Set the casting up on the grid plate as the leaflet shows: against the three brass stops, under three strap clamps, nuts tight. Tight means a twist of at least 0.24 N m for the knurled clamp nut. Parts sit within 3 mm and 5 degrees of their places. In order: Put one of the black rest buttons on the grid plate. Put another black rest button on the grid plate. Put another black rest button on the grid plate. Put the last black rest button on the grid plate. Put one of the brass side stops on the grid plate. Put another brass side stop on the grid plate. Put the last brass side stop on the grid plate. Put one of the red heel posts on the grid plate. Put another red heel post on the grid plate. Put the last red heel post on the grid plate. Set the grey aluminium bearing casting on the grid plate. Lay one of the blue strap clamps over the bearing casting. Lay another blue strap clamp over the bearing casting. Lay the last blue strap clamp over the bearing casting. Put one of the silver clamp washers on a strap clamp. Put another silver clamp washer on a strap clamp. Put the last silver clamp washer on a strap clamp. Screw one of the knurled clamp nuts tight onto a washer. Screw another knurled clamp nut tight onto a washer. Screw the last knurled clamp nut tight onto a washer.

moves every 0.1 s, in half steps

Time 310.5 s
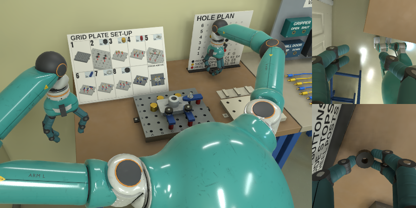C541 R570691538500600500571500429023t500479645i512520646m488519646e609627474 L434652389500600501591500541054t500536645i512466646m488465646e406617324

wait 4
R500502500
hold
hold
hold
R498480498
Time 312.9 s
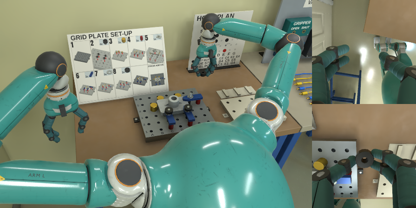C541 R551670500500600500592500539023t500479645i512520646m488518646e618617466 L434653389500600501591500541054t500536645i512466646m488465646e406616324

R483500466500418502500
R481500466500418502500
R481498466498418500500e496494500
R481498466498418500500t500520492i500482493m500487495
R481498466498418502500
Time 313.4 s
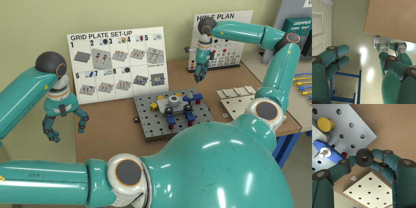C541 R546670491500600500537500593022t500479645i512521647m488516646e618617467 L434653389500600501591500541054t500536645i512466646m488465646e406617324

R483500466498418500500
R483500466500418500500
R483500466500418502500e494498502
R483500466500418502500e492496502
R481498466500418500500e488494504
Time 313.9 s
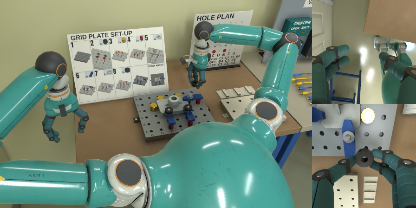C541 R541670481500600500461499592022t500479645i512521647m488516646e616617468 L434652389500600501591500541054t500536645i512466646m488465646e406617324

R481498466498418500500
R483498466498420500500
R485500470500426500500
R485500472500434500500
R490504480498454500500
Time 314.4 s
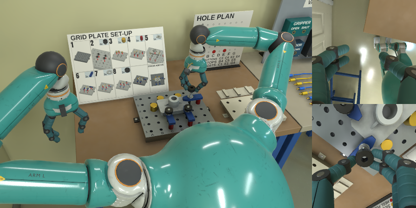C541 R537670472500600500411500546022t500479645i512521647m488516646e612617469 L434653389500600501591500541054t500536645i512466646m488465646e406617324

R494506490498474500500
R498504496500488500500
hold
R500500500
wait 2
R500500502
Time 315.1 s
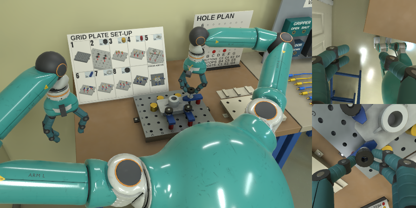C541 R536671471500600500408500539022t500479645i512521647m488516646e612617470 L434653389500600501591500541054t500536645i512466646m488465646e406617324

R500502504
R500502504
R500500502
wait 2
Ri500481492m500488495
hold
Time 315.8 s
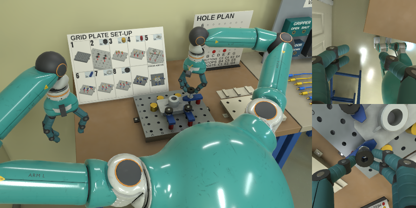C541 R536671472500600500408500539022t500479645i512521647m488516646e612618470 L434653389500600501591500541054t500536645i512466646m488465646e406617324

R502504500
R502508500
Re500496498
hold
hold
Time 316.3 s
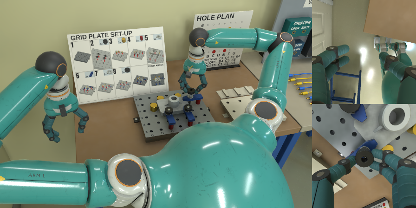C541 R537672472500600500408500539022t500479645i512521646m488516645e612617470 L434653389500600501591500541054t500536645i512466646m488465646e406617324

hold
R500506500
R498512500
R498512498
R498508498
